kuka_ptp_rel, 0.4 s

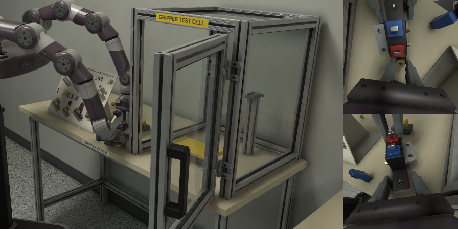R joints -3 96 13 50 81 52 26, 499 6 20, 6 79 -61, 100 -8 0, 58. L joints -8 70 23 62 1 25 76, 508 123 59, -1 -1 -100, -93 36 0, 29. Torso joints 900. Base. Camera 965 -1600 711, -13 94 -32, 99 16 4

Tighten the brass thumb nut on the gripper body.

R: GRIP(40.0)
L: PTP_REL {A1 -0.01, A2 2.18, A3 -0.56, A4 -1.74, A5 -0.06, A6 0.39, A7 1.23}
L: GRIP(0.0)
